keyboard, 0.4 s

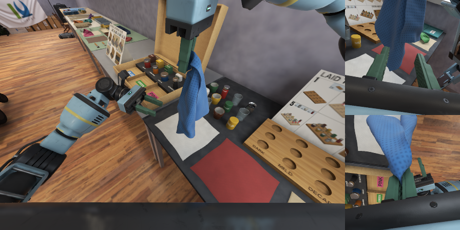R 28 130 270, -9 100 5, -50 0 -87, 3. L -60 300 297, 92 12 -38, -39 0 -92, 44. Base. Head 0 49. Camera 1323, 0 75 66, 100 0 0

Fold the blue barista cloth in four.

R> x3
